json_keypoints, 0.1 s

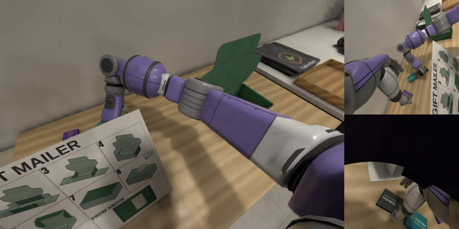R 485 63 843, 0 0 -100, -85 53 0, 80, tips 15 -1 125, 24 95 126, 6 94 125, -10 40 66. L 375 242 1133, 0 0 -100, -77 64 0, 69, tips 15 -5 125, 24 -89 125, 6 -89 125, -10 -40 66. Base. Head -20 52. Camera 170 -26 1263, 58 -21 -79, -34 -94 0
{"right": {"points": [484.9, 62.9, 963.3, 527.3, 36.5, 843.2, 442.4, 90.1, 843.4], "thumb": [15.2, -1.0, 124.7], "index": [23.9, 94.5, 125.6], "middle": [6.5, 94.3, 125.4], "ring": [-10.3, 40.1, 65.8]}, "left": {"points": [375.7, 241.6, 1252.5, 341.1, 270.2, 1132.7, 409.6, 213.1, 1132.4], "thumb": [15.2, -4.9, 124.5], "index": [23.7, -89.0, 125.4], "middle": [6.1, -89.3, 125.3], "ring": [-9.8, -40.1, 65.9]}, "base": [0.0, 0.0, 0.000], "head": [-0.350, 0.907]}

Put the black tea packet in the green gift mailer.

{"right": {"points": [485.2, 62.8, 963.1, 527.8, 37.0, 843.0, 442.1, 89.1, 843.3], "thumb": [15.2, -0.3, 124.8], "index": [23.9, 94.0, 125.6], "middle": [6.5, 94.1, 125.4], "ring": [-10.2, 40.1, 65.9]}, "left": {"points": [375.6, 241.6, 1252.6, 341.1, 270.1, 1132.7, 409.5, 213.1, 1132.5], "thumb": [15.1, -5.0, 124.5], "middle": [6.1, -89.5, 125.3], "ring": [-9.8, -39.9, 65.2]}, "base": [-0.1, -0.1, 0.000]}
